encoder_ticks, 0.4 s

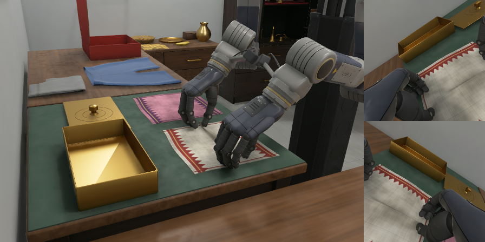R joints -67 4 21 103 -28 -76 54, 398 25 18, 6 13 -99, 99 -11 4, 13, tips 15 33 124, 21 60 125, 4 62 125, -12 57 122, -27 59 109. L joints 11 -7 0 113 17 -71 -15, 416 196 17, 1 -14 -99, -99 11 -2, 35, tips 15 -21 125, 21 -69 125, 4 -73 126, -12 -70 122, -28 -72 109. Torso joints 572. Base. Camera 804 659 359, -45 -80 -41, -88 48 1
1285,2091,2288,3222,1730,1179,2662,13,15,33,124,21,60,125,4,62,125,-12,57,122,-27,59,109,2170,1966,2044,3335,2243,1245,1882,35,15,-21,125,21,-69,125,4,-73,126,-12,-70,122,-28,-72,109,572,0,0,2048

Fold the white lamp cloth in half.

1299,2104,2291,3227,1749,1184,2573,35,15,22,124,21,73,125,4,72,125,-12,72,122,-27,72,109,2165,1973,2048,3344,2259,1227,1822,51,15,-15,124,21,-78,125,4,-78,125,-12,-79,122,-27,-80,109,572,0,0,2048
